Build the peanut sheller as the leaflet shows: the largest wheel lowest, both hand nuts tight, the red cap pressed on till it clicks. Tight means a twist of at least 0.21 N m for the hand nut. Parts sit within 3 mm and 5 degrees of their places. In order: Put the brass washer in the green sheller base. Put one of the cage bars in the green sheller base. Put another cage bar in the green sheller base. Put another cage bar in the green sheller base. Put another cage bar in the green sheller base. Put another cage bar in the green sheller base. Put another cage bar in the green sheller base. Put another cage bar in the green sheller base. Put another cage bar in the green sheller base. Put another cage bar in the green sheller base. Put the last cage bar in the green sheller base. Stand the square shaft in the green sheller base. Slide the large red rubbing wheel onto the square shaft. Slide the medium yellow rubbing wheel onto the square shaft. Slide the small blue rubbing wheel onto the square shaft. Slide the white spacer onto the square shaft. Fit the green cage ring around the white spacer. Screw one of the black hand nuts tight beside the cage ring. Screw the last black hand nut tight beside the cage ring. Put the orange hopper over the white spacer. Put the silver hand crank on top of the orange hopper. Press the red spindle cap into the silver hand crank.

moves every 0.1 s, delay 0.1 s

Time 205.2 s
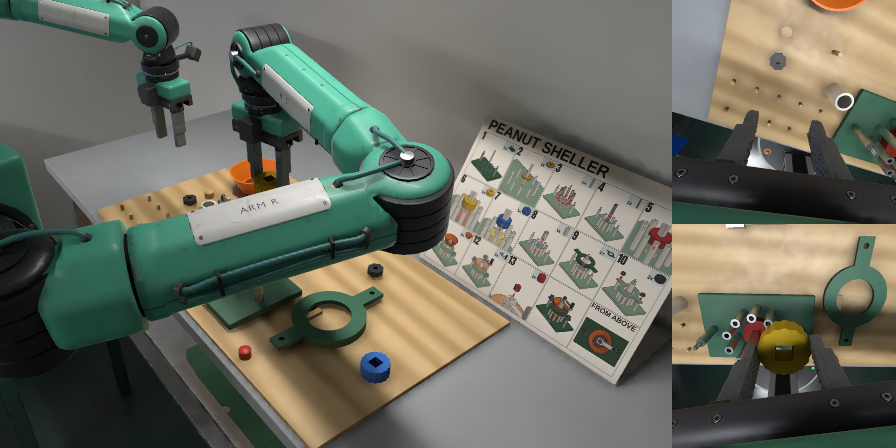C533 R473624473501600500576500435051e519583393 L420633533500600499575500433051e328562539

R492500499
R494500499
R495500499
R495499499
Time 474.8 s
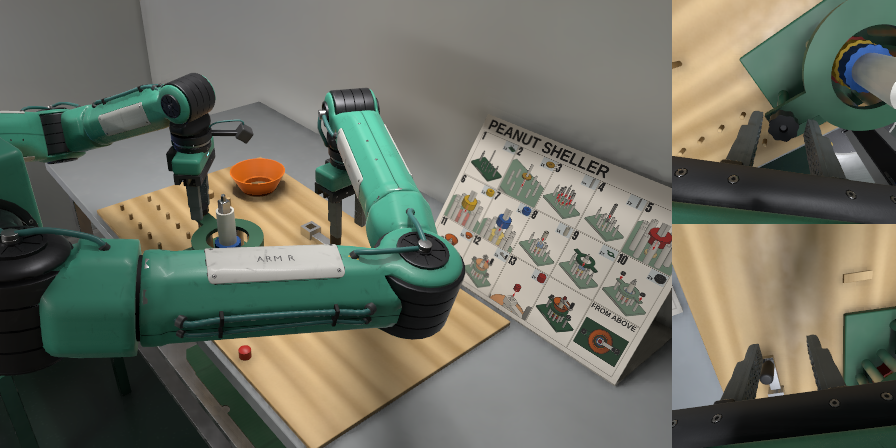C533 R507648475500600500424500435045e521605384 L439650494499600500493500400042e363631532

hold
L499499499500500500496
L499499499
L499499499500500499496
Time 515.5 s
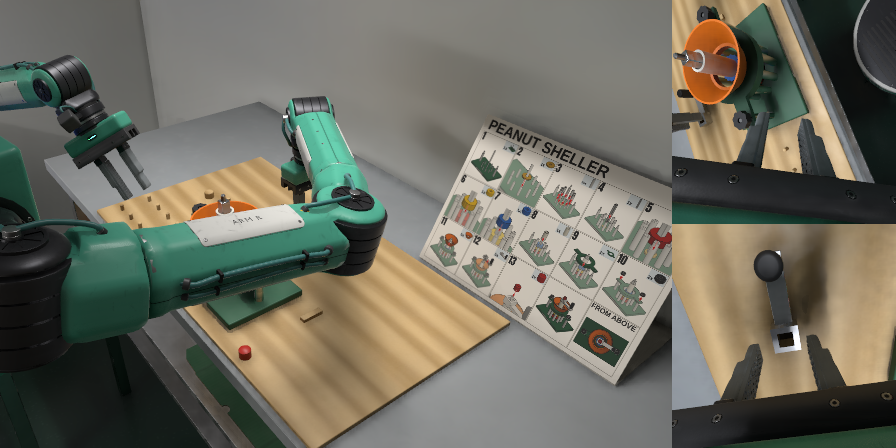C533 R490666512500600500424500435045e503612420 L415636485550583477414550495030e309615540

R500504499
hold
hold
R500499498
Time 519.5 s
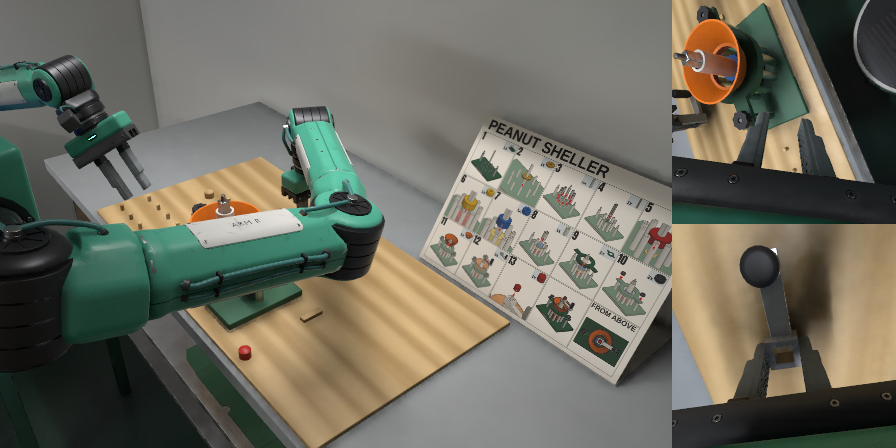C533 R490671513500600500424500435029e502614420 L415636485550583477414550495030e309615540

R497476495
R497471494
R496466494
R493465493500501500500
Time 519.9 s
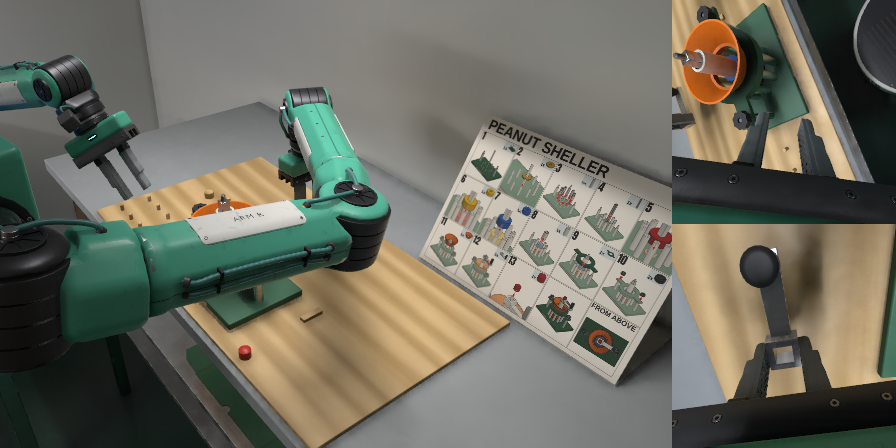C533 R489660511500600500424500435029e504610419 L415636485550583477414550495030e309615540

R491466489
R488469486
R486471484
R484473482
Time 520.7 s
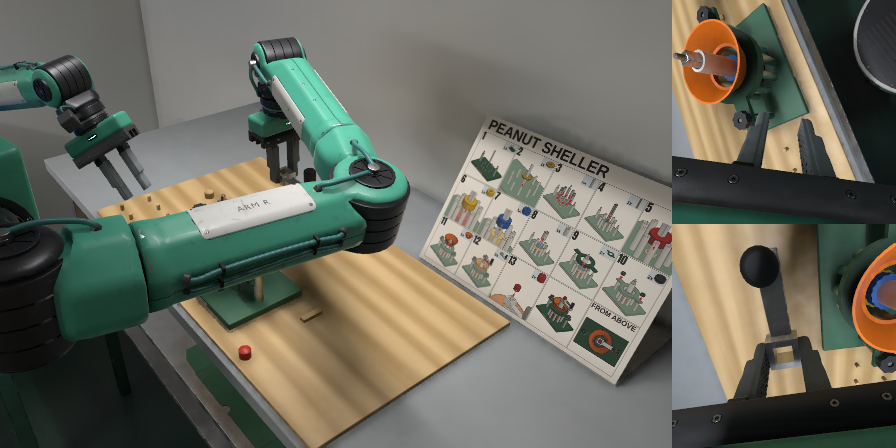C533 R477635499501600501424501435029e509598414 L415636485550583477414550495030e309615540

R484476479e505472492
R483478479
R481485477
R479493475
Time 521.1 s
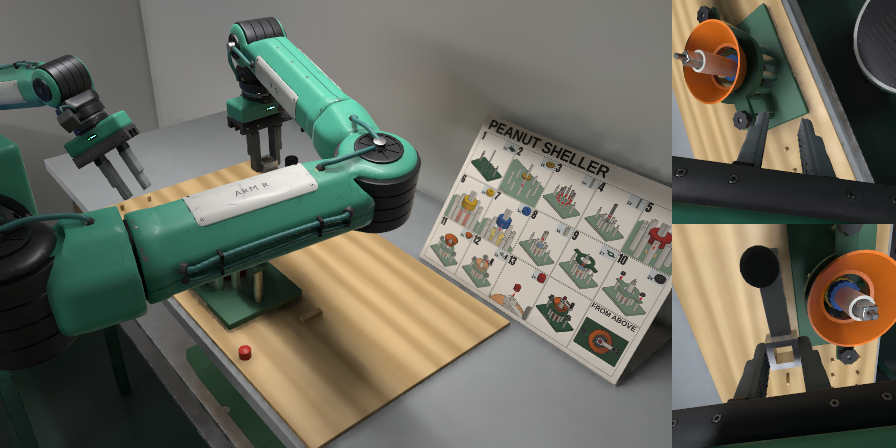C533 R470625491501600501424501436029e512588410 L415636485550583477414551495030e309614540

R477496474
R476497474
R476498474
R478500476
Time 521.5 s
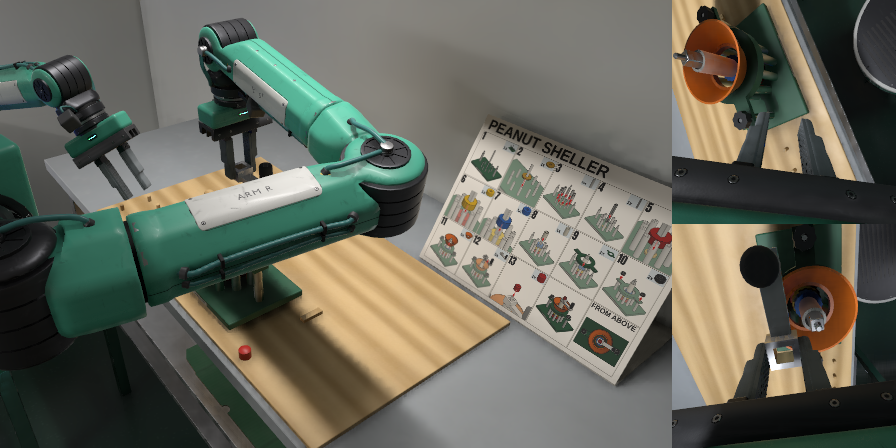C533 R460624481501600501424501435029e513587407 L415636485550583477414550495030e309614540

R485505483
R492508490
R497507495e500500499
R499504498
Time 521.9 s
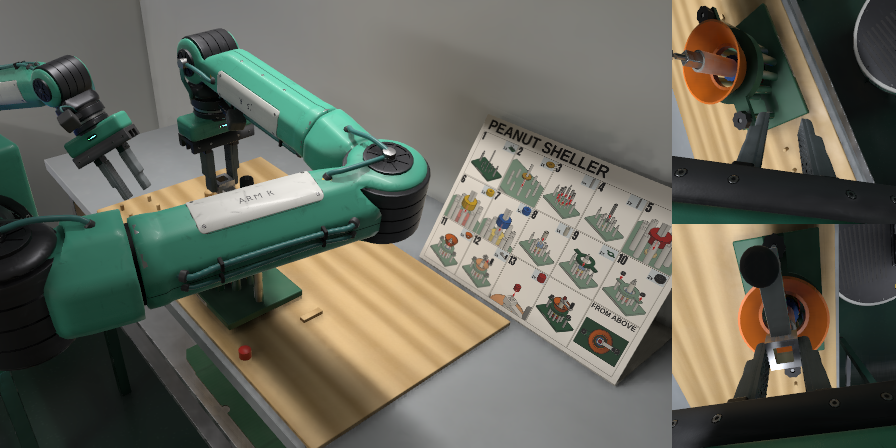C533 R454627475500600500424500435029e514589405 L415636485550583477414550495030e309614540

R500503500
R499502500
R499503499
R500503499
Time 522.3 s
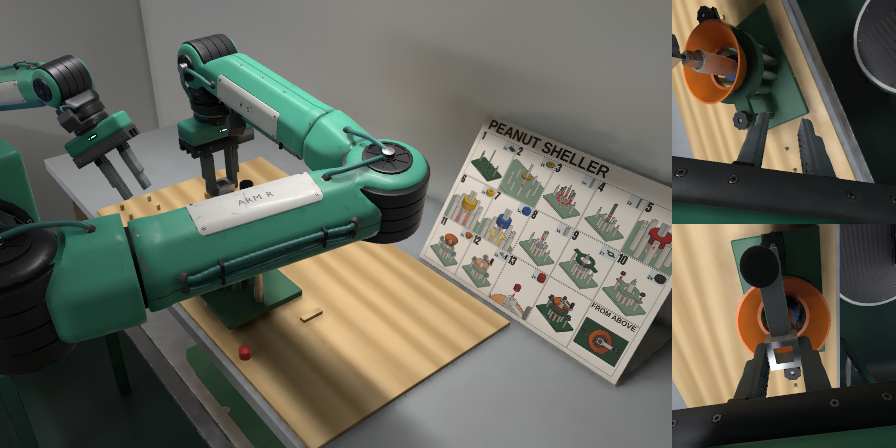C533 R454629475500600500424500435029e514589405 L415636485550583477414550495030e309615540

R501503499
R500503499
R500502499
R499502498
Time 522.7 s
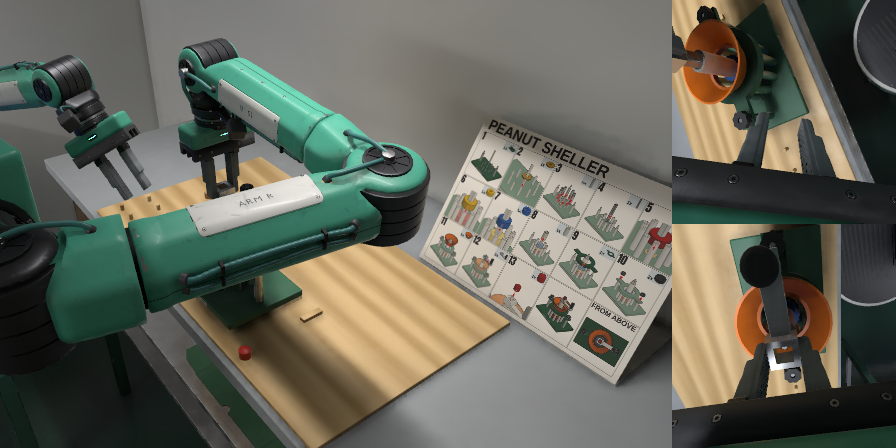C533 R454630475500600500424500435029e514590405 L415636485550583477414550495030e309615540

R500501498
hold
R500499499
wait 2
R500500498
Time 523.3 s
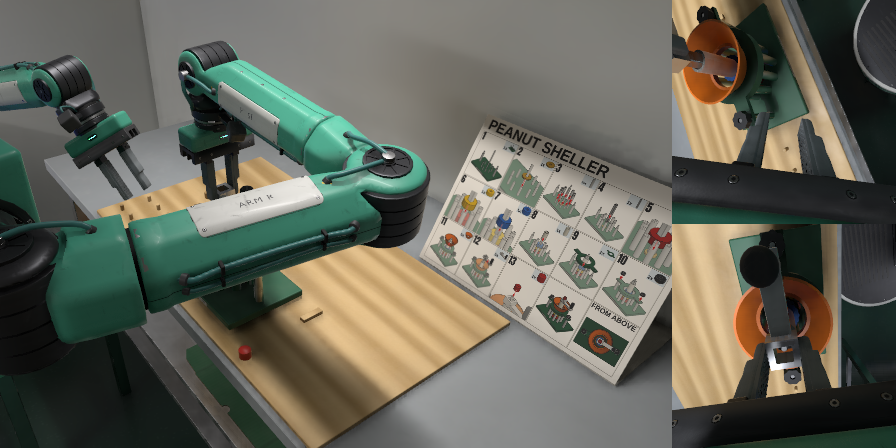C533 R454631475500600500424500435029e514590405 L415636485550583477414550495030e309615540

hold
R500501498
R500501498
R500501498
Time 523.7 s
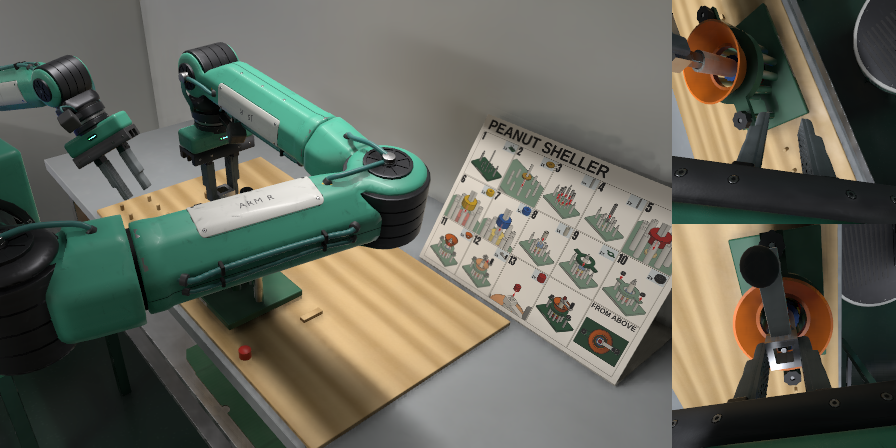C533 R454632475500600500424500435029e514590405 L415636485550583477414550495030e309615540

hold
R500500499
R500501499
hold
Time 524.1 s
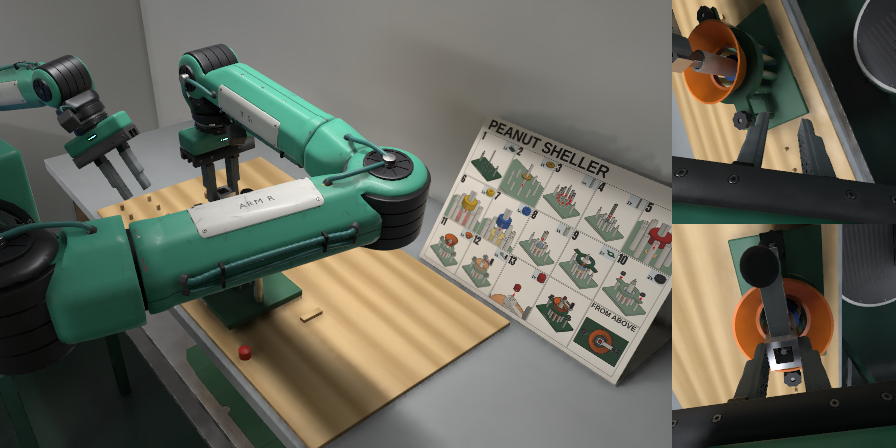C533 R454632475500600500424500435029e514591405 L415636485550583477414550495030e309615540

R500500499
R500500499
R500501498
R500502498
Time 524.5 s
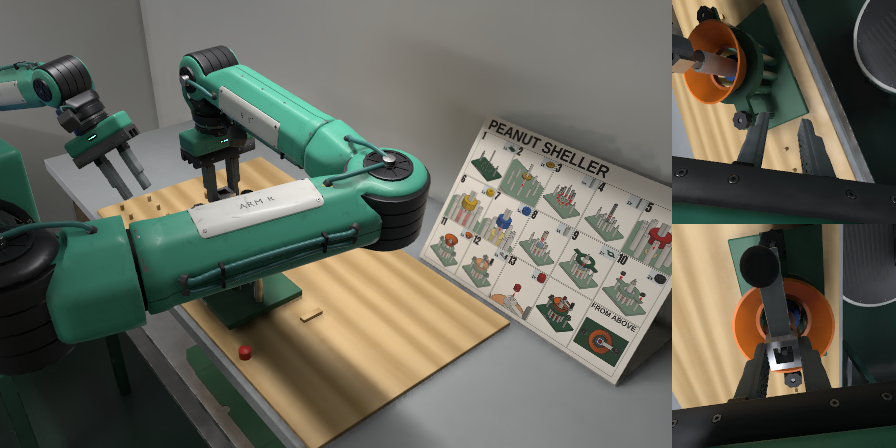C533 R454633475500600500424500435029e514591405 L415636485550583477414550495030e309615540

R500502499
R500502499
R499502499
R499503499
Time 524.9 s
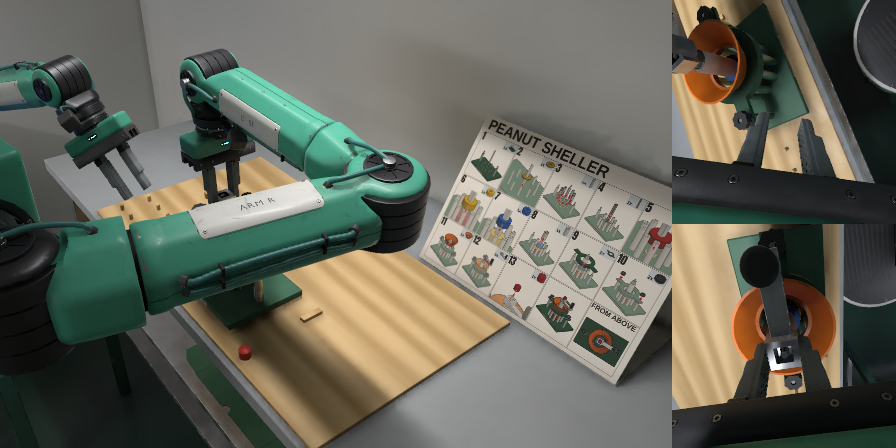C533 R454634475500600500424500435029e514592405 L415636485550583477414550495030e309615540

R499503499
R500503498
R500502498
R500501498
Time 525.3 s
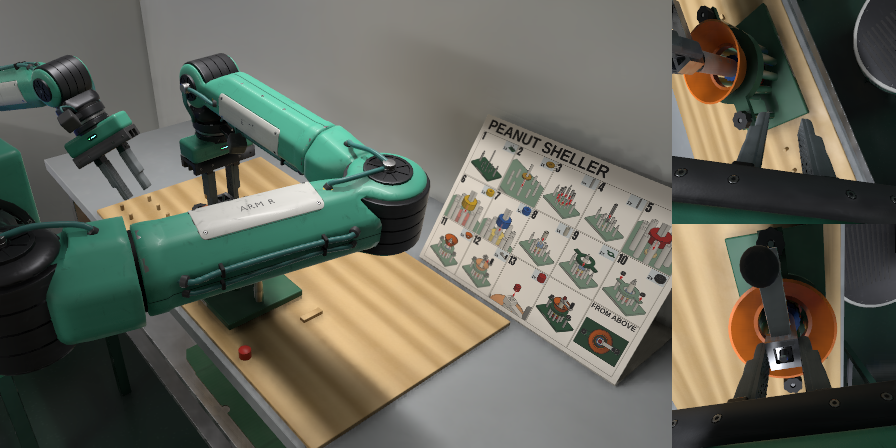C533 R454636475500600500424500435029e514593405 L415636485550583477414550495030e309615540

R500501499
hold
R500500499
R500501498
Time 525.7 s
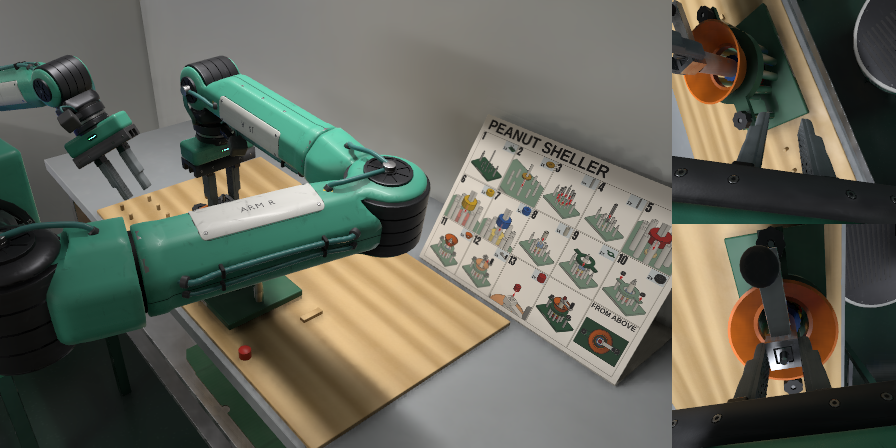C533 R454637475500600500424500435029e514593405 L415636485550583477414550495030e309615540

hold
R499501498
R499502499
R500503499
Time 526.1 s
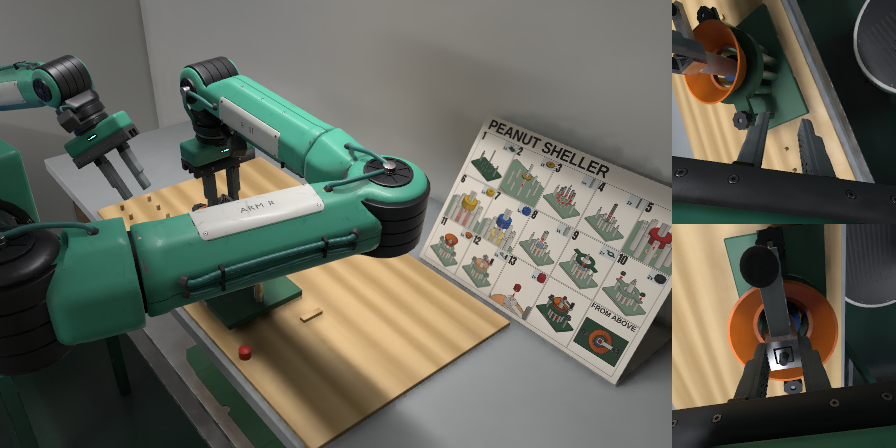C533 R454637475500600500424501435029e514593405 L415636485550583477414550495030e309615540

R500499499
hold
hold
hold
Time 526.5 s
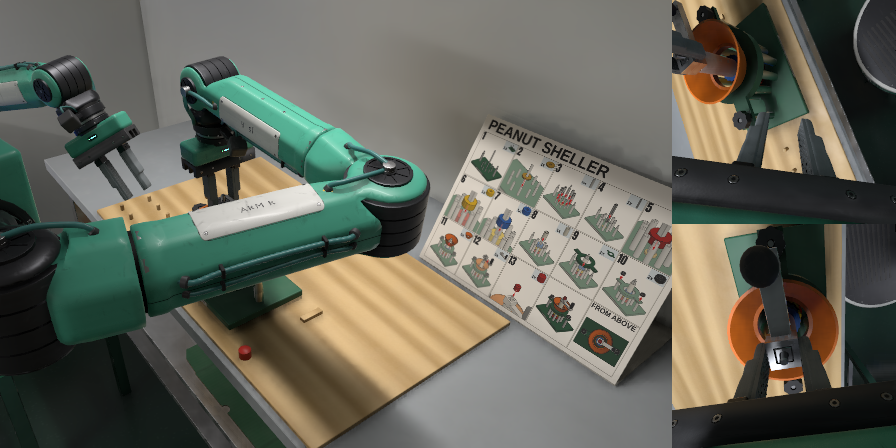C533 R454637475500600500424500435029e514593405 L415636485550583477414550495030e309615540

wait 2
R500500498500500500515
R500500498500500500513
hold
R500499499
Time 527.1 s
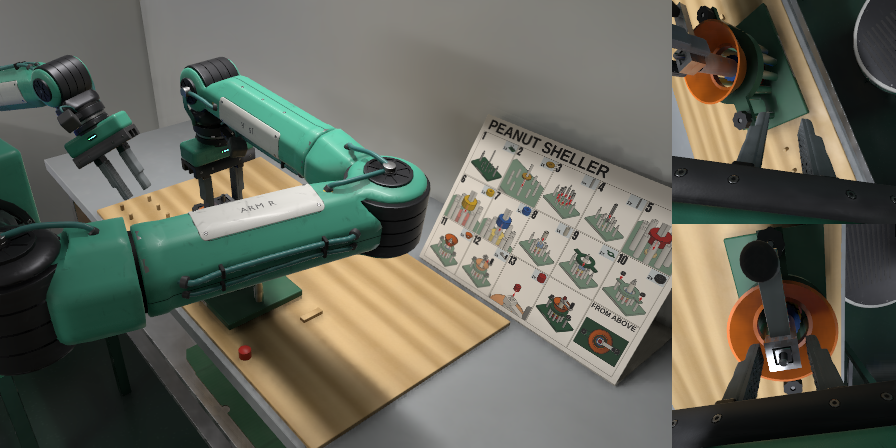C533 R454637475500600500424500435042e514594405 L415636485550583477414550495030e309615540

hold
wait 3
R499492499
R499484498
R499477495
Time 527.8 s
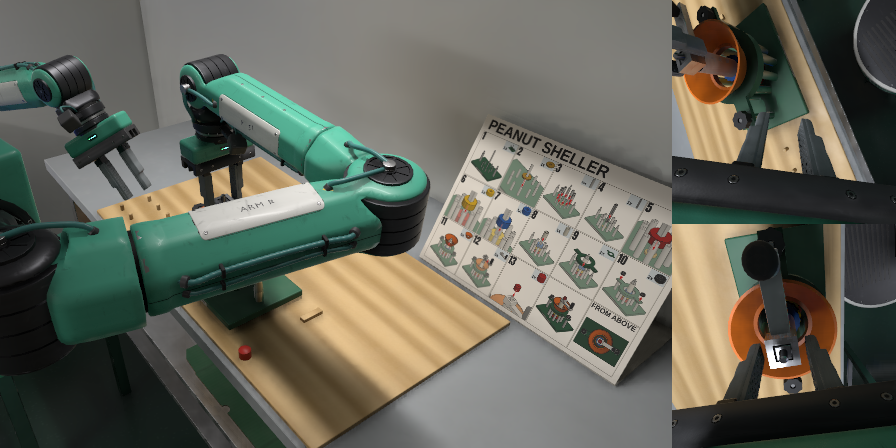C533 R454635475500600500424500435042e514593405 L415636485550583477414550495030e309615540

R498476490
R494483481
R489493473
R488498468
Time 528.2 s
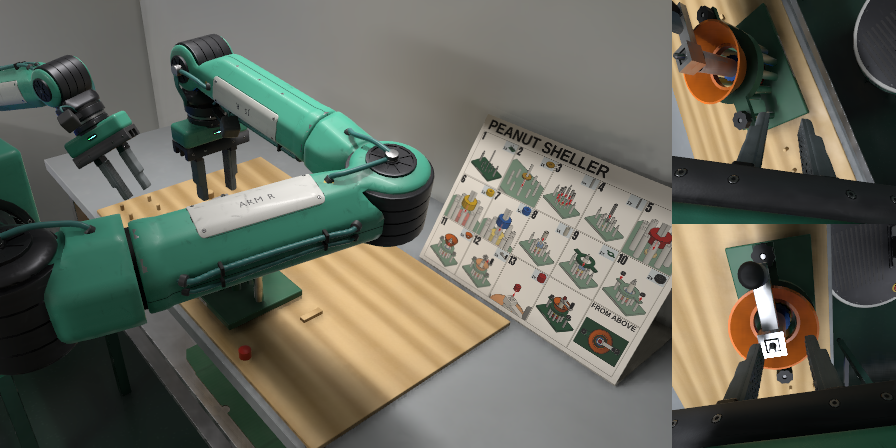C533 R453627471500600500424500435042e515588403 L415636485550583477414550495030e309615540

R490500467
R493503468
R497506470500500500503
R504509472
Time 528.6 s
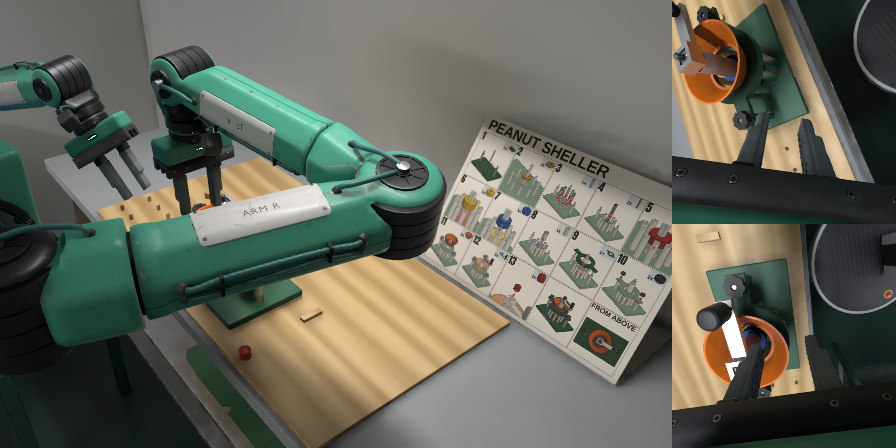C533 R448628456500600501424501435043e517589398 L415636485550583477414550495030e309615540

R511512474499500500495
R514513474
R514513473
R515513473
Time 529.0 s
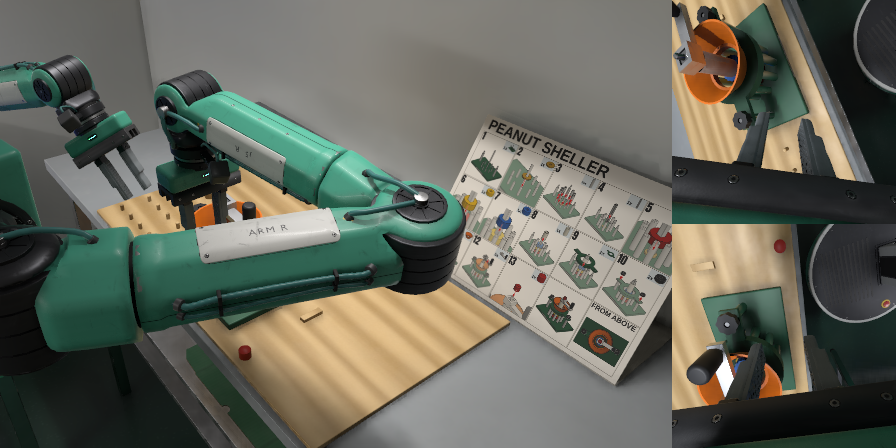C533 R453633445501600500424500435040e521592387 L415636485550583477414550495030e309615540

R517513473
R518514473
R517516474500500500503e504507459
R514522479
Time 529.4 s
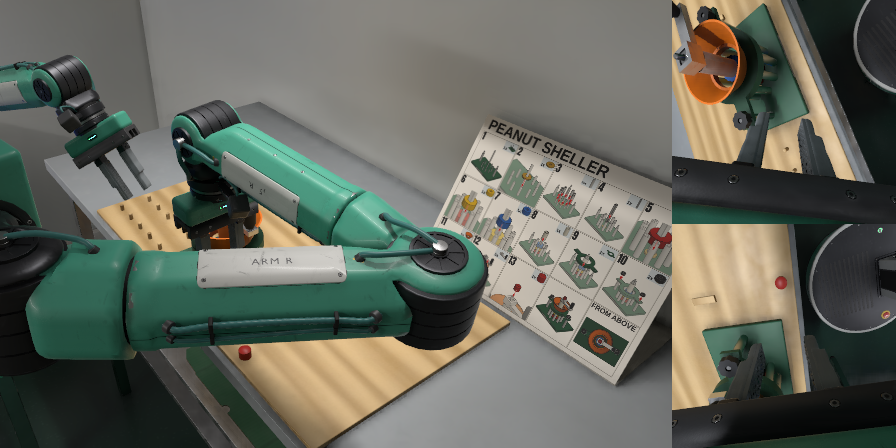C533 R459639435500600500424500435040e524596370 L415636485550583477414550495030e309615540

R511526484500500500495
R510529488
R510531489
R507531492
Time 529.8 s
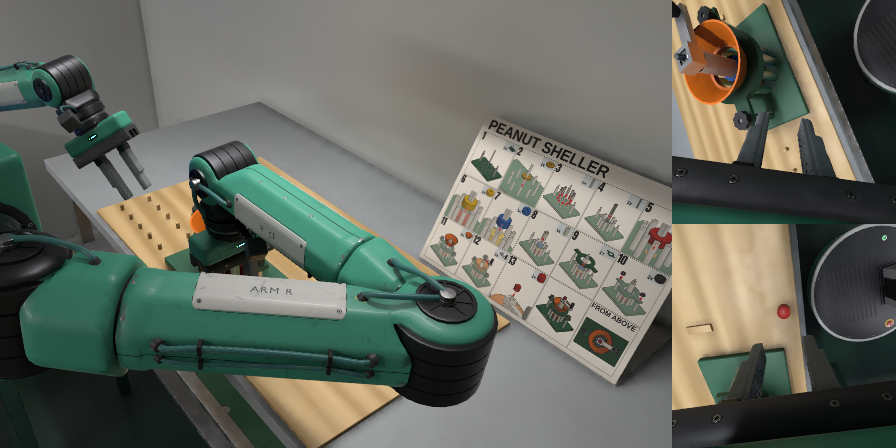C533 R465650428500600500424500435038e524602357 L415636485550583477414550495030e310615540

R504530496
R501525498
R499519499e499506499
R499512500
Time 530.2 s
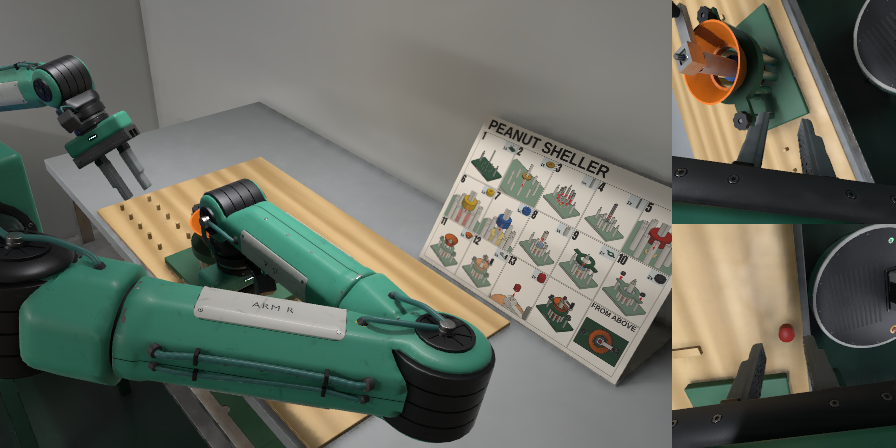C533 R467663426500600500424500435038e523608352 L416636485550583477414550495030e310615540

R499508500
R499506499
R498506499
R498506499
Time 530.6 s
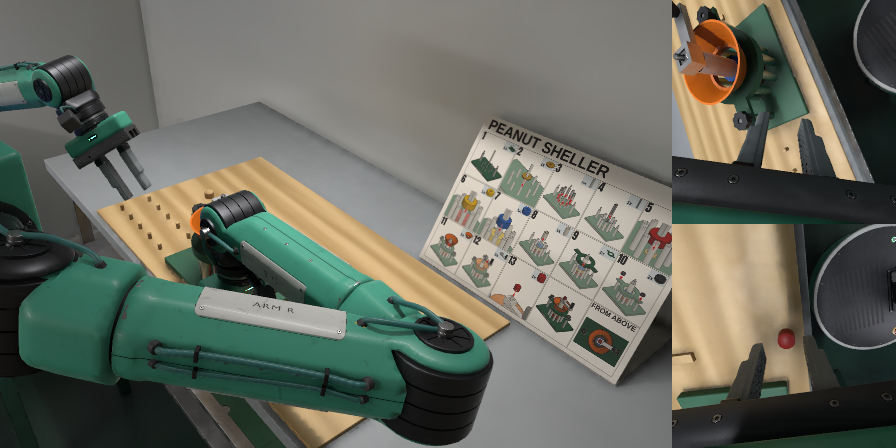C533 R467668426500600500424500435038e523609352 L415636485550583477414550495030e309615540

R499506500
R500504500
hold
hold
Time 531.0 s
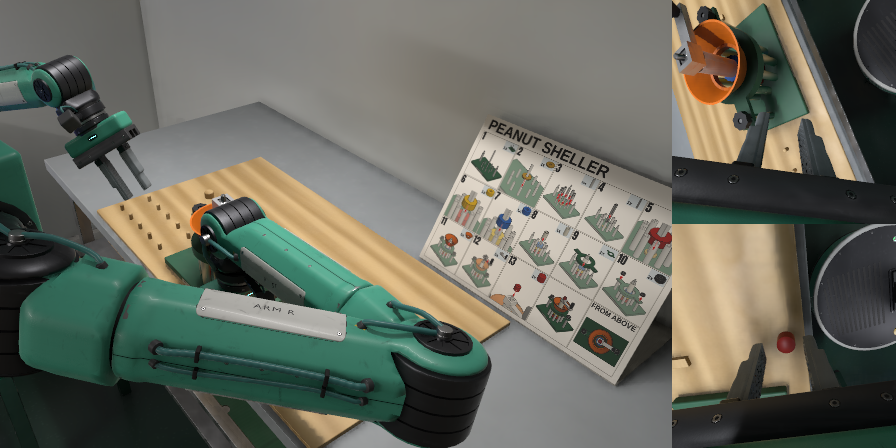C533 R467670426500600500424500435038e523611352 L415636485550583477414550495030e309615540

hold
R499500499500500500494
R499502499
R499503499
R499503500
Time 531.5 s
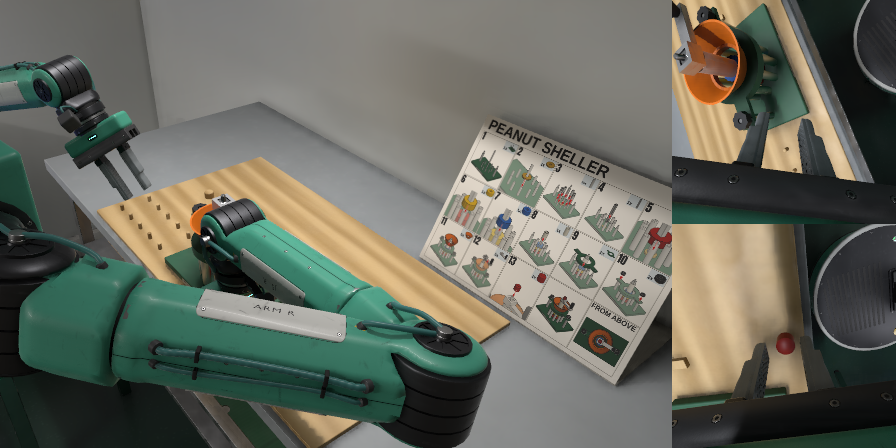C533 R467671426500600500424500435032e522611352 L415636485550583477414550495030e309615540

R498502500
R499503500
R499503500
R500503500
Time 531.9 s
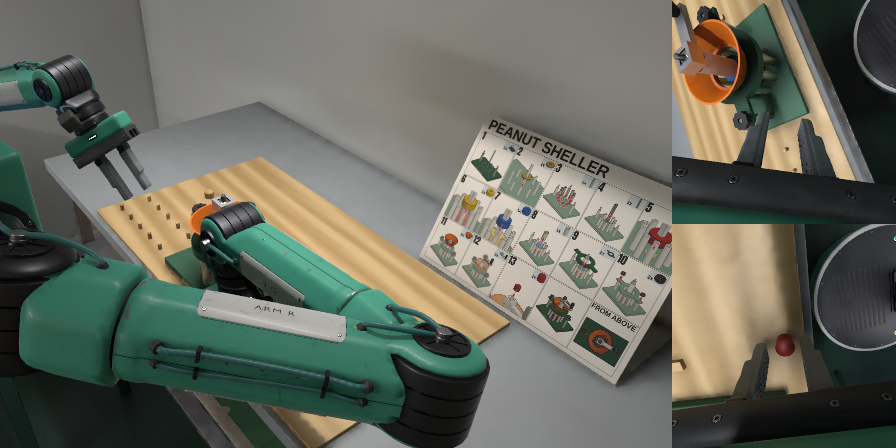C533 R466672426500600500424500435032e522612352 L415636485550583477414550495030e309615540

R500503499
R499503499
R499503499
R499503499
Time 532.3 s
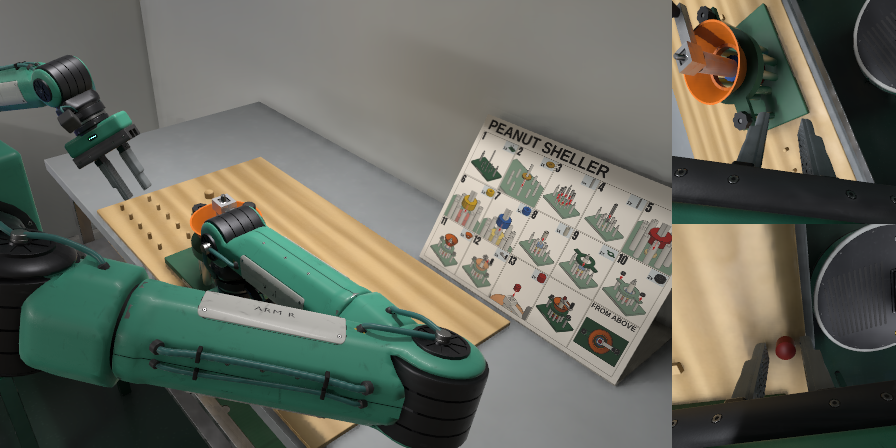C533 R466674426500600500424500435032e522613352 L415636485550583477414550495030e309615540

hold
hold
R500499499500500500496
hold
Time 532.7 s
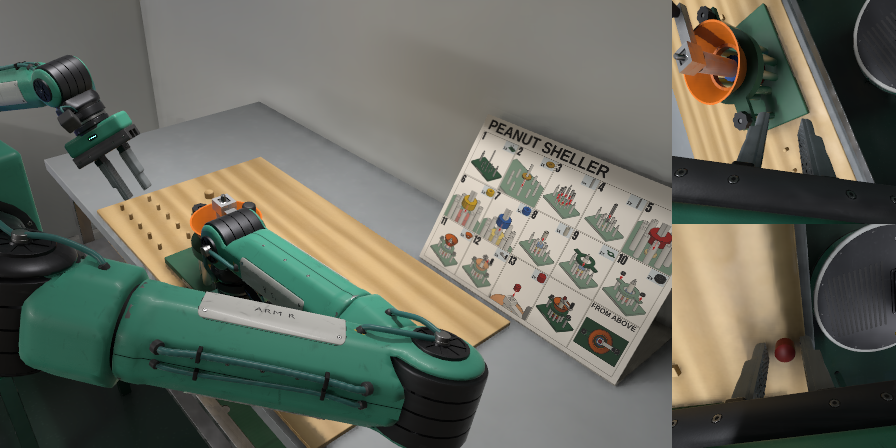C533 R466675426500600500424500435032e522613352 L415636485550583477414550495030e309615540

hold
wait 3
R499499500500500500472
hold
hold
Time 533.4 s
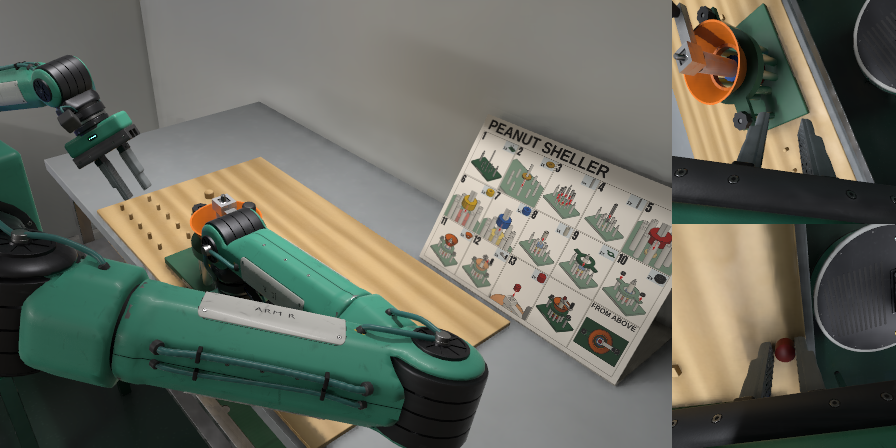C533 R466674426500600500424500435019e522613352 L415636485550583477414550495030e309615540

R499499499
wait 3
R500496499
R501493499
R500491499
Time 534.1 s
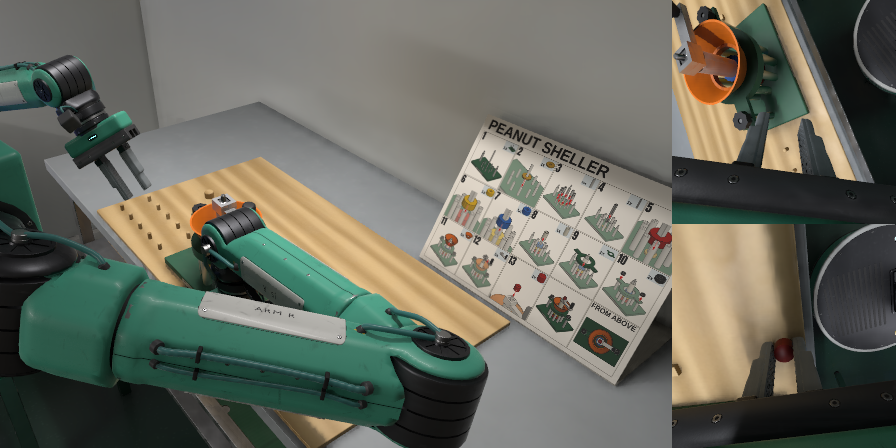C533 R466674426500600500424500435019e522613352 L416636485550583477414550495030e309615540

R499490499
R499487499
R499481499
R499473499
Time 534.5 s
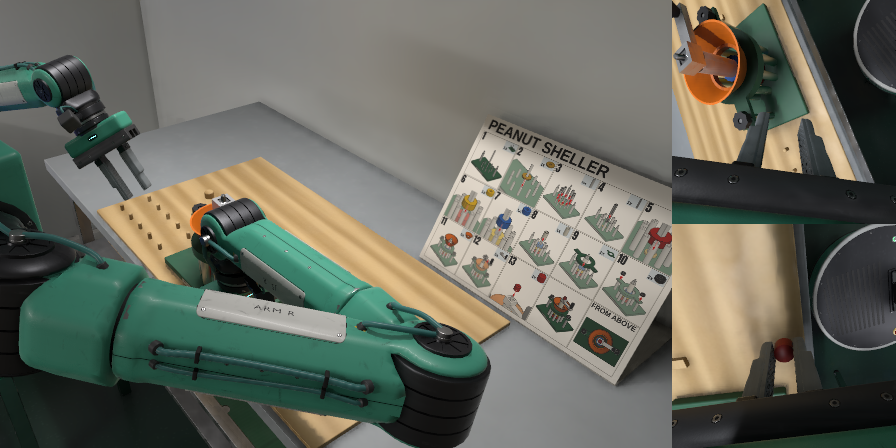C533 R467670426500600500424500435019e522611352 L416636485550583477414550495030e309615540

R500467501
R498465504e503482509
R495466506
R492467508
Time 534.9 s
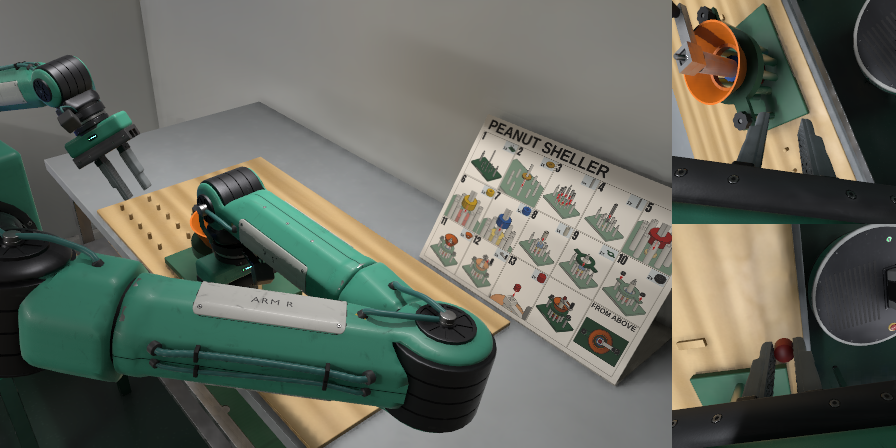C533 R466657427500600500424500435019e523605354 L416636485550583477414550495030e309615540

R491466510
R491467512
R490470513
R487476518
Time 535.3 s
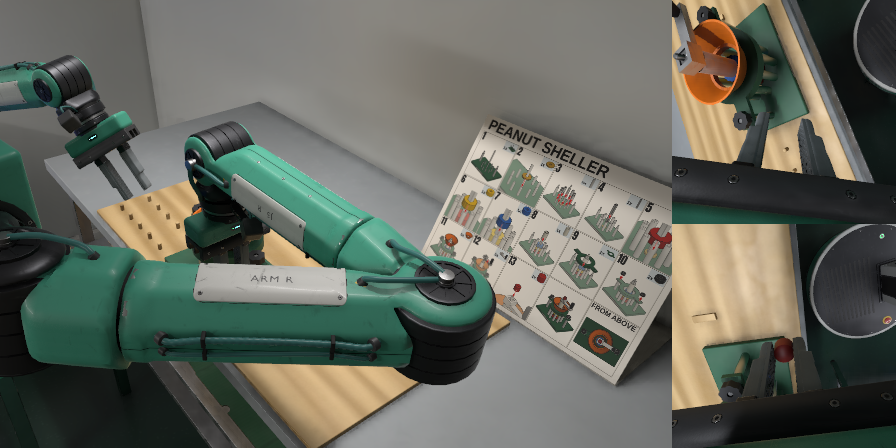C533 R463642431500600500424500435019e524598362 L415636485550583477414550495030e309615540

R484481524
R484485527e495489539
R485486528
R484485528
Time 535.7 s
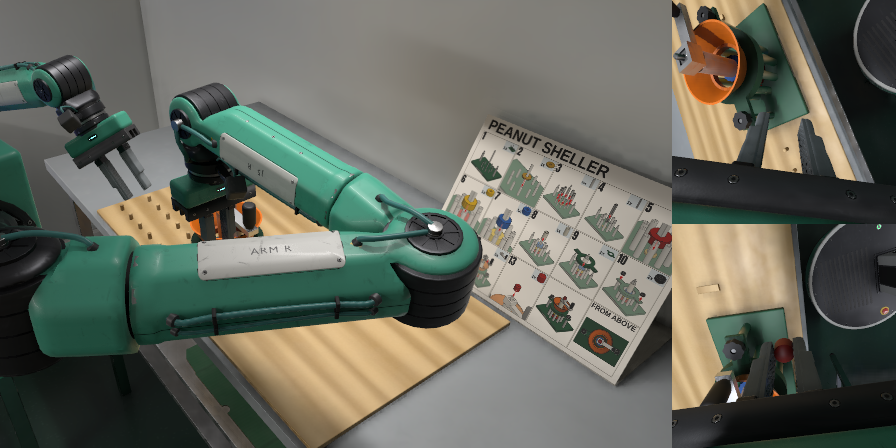C533 R457634441500600500424500435019e523593378 L416636485550583477414550495030e309615540

R484484528
R485484528
R487484528
R494488529
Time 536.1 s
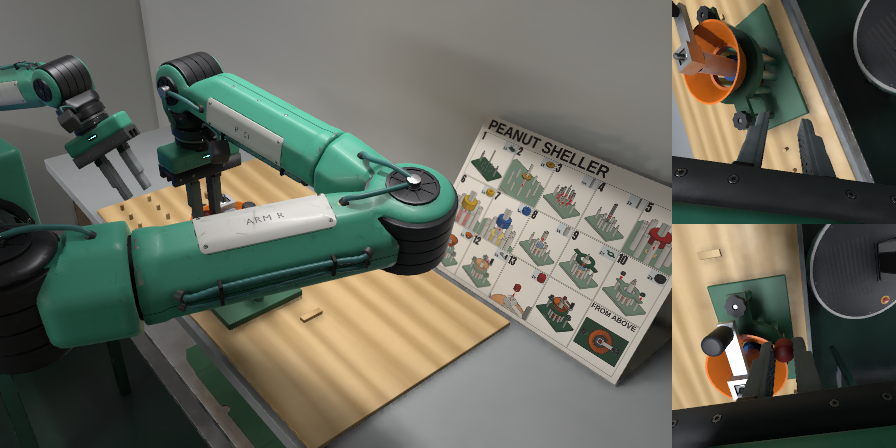C533 R451627454500600500424500435019e519589393 L415636485550583477414550495030e309615540

R503493530
R510497530
R512499528
R510502522
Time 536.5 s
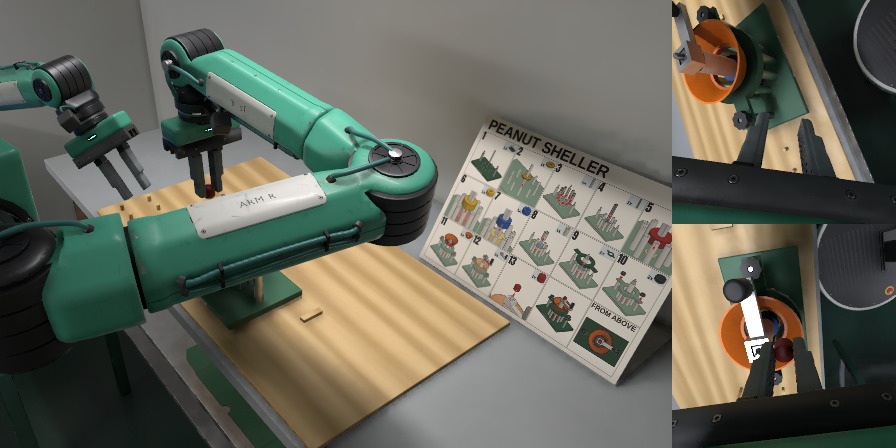C533 R451624467500600499424499435019e515587402 L415636485550583477414550495030e309615540

R507504515
R503504506
R502503501
R501502499
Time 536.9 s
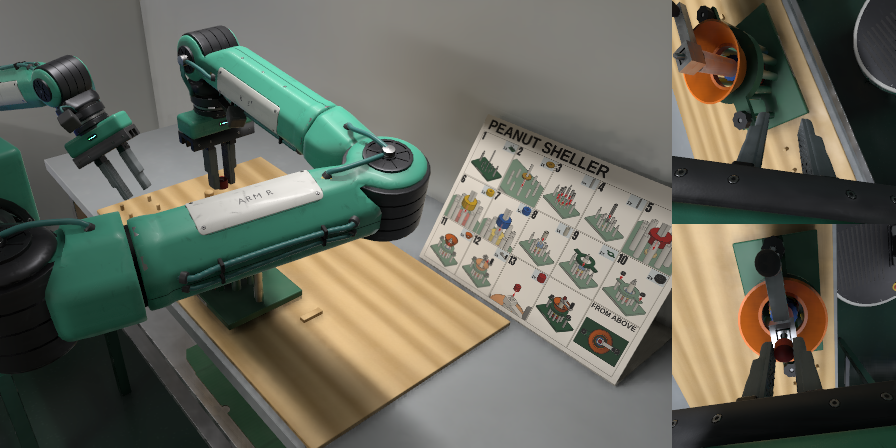C533 R455626474500600500424500435019e514588405 L415636485550583477414550495030e309615540

R501502499
R500503498
R499503498
R499502498
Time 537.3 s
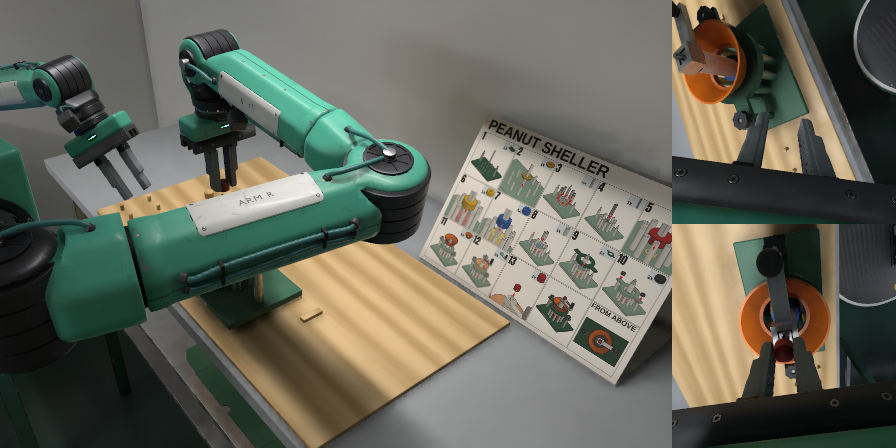C533 R455627475500600500424500435019e514589405 L415636485550583477414550495030e309615540

R499501499
R500502499
R500502498
hold
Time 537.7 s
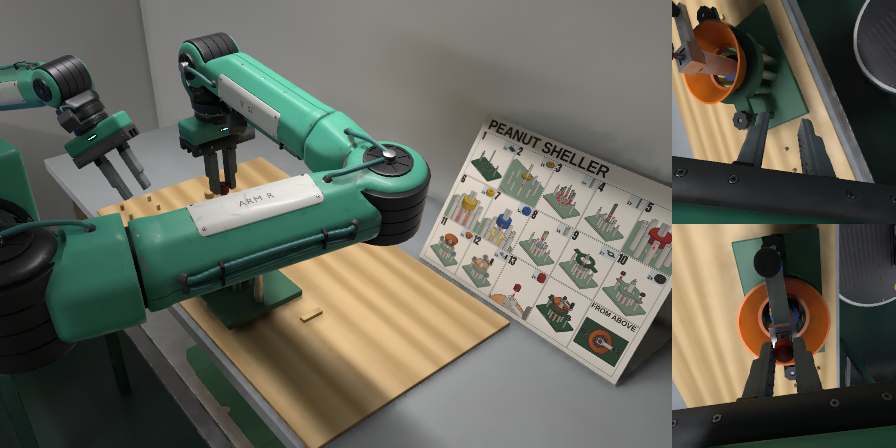C533 R455628475500600500424500435019e514589405 L415636485550583477414550495030e309615540

hold
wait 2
R500500499
hold
R499501499
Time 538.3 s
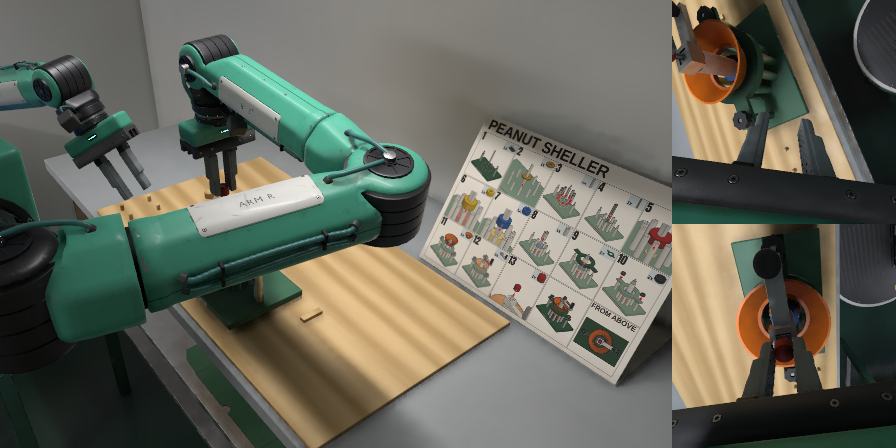C533 R455629474500600500424500435019e514590405 L415636485550583477414550495030e309615540

hold
R500500499
R501500499
R500501499
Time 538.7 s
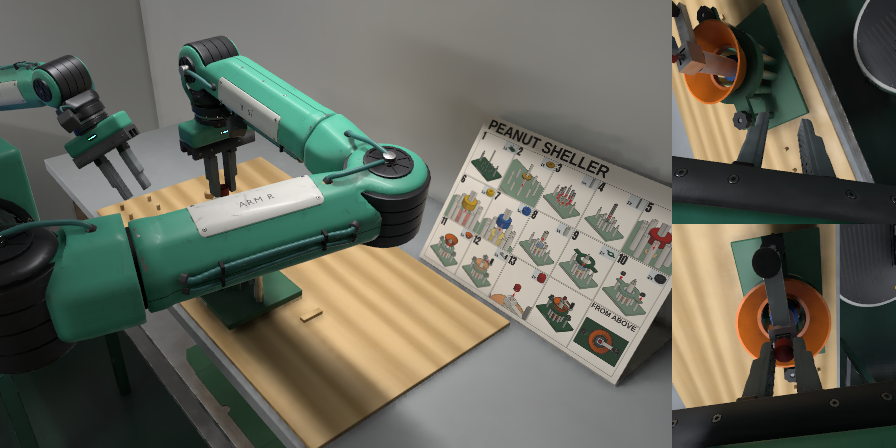C533 R455629475500600500424500435019e514590405 L415636485550583477414550495030e309615540

hold
R499500498
hold
R500500498
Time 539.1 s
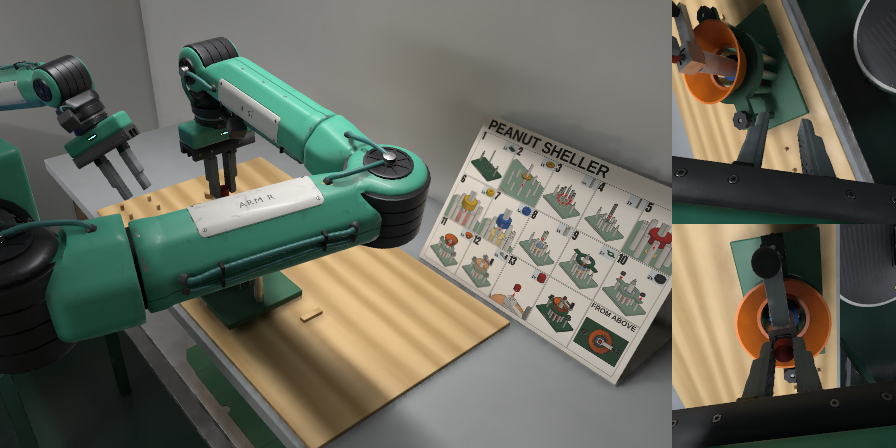C533 R455630474500600500424500435019e514590405 L415636485550583477414550495030e309615540

hold
R500501499
hold
R500501498
hold
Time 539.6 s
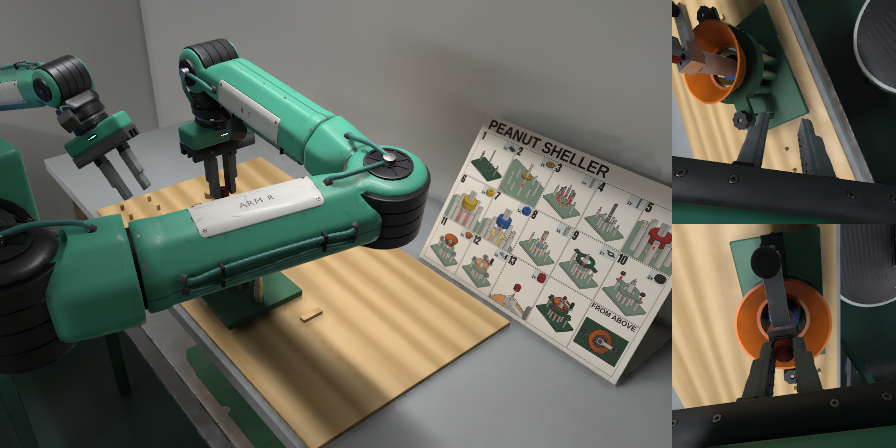C533 R455630475500600500424500435019e514591405 L415636485550583477414550495030e309615540

R500500499
R500500499
R500501499
hold
R500501498
